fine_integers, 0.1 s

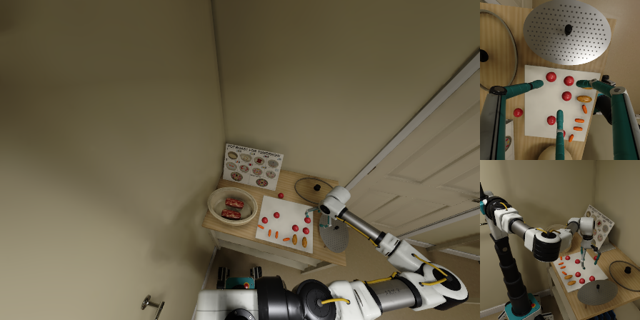R 402 -455 177, 2 0 -100, -78 62 -1, 79, tips 0 -47 200, 40 23 199, -40 23 199. Base. Camera 48 -12 1195, 61 1 -79, 0 -100 -1
40214,-45506,17658,-13630,28133,-79,7939,0,-4683,19955,3953,2295,19917,-3966,2278,19909,0,0,0

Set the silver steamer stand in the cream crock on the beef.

38295,-52473,16708,-12815,28646,-129,7990,0,-4661,19954,3913,2287,19950,-4042,2310,19937,-1,0,-2
